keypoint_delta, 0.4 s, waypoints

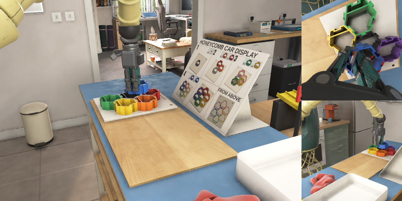R -86 337 1025, 0 100 -1, 26 1 97, 20. Base. Camera 451, -2 37 93, 100 4 0

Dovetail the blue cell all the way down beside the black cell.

R424501562494500528505500475 B500500500
